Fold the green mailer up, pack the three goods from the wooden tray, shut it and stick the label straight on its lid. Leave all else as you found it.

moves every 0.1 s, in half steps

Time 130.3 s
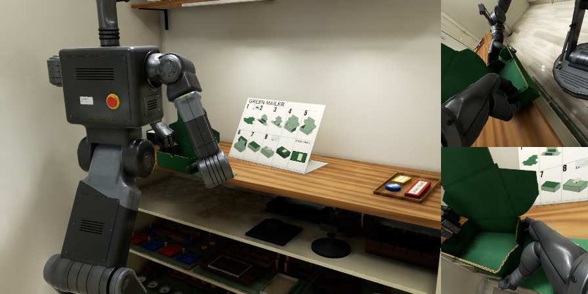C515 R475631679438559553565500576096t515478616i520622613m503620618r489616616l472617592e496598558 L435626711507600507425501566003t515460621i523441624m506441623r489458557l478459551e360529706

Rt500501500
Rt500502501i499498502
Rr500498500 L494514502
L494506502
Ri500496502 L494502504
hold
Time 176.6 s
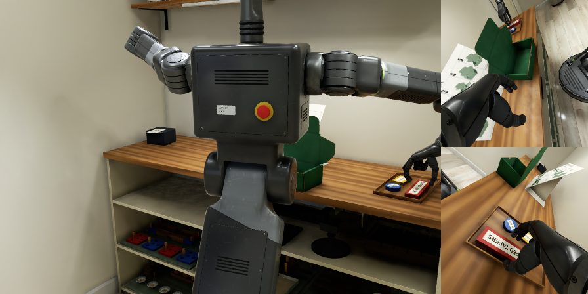C515 R673627601500600500421500561057t515511624i524583625m506583625r490540566l479539559e657541535 L508595660490599501401490510062t515492625i524414626m506414625r490459566l479461560e433505629

hold
Rt500499500
hold
R498496502
hold
hold
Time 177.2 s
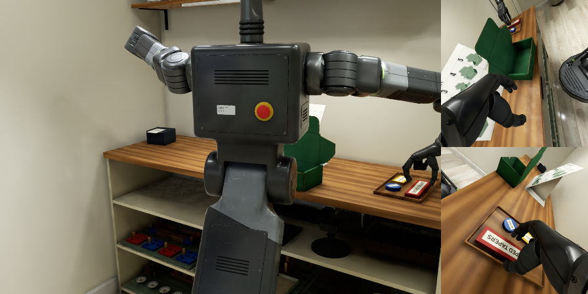C515 R673626602500600500421500561058t515510624i524583625m506583625r490540566l479540559e657541535 L508595660490599501401490510062t515492625i524414626m506414625r490459566l479461560e433505629

hold
R498514498
R496530500e490528507
R494536500
R496528500
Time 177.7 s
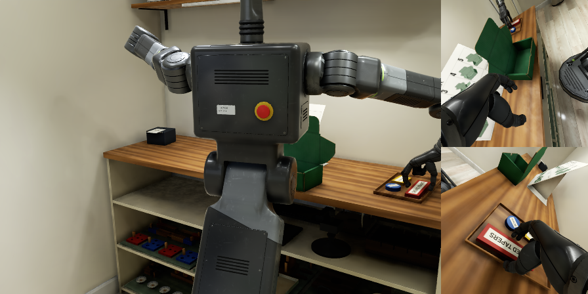C515 R673632602500600500421500561058t515510624i524583625m506583625r490540566l479540559e655546536 L508595660490599501401490510062t515492625i524414626m506414625r490459566l479461560e433505629

R498514498
R496504498
hold
Rt500503500
Rt500504500
Rt500502500i500498500m500498500
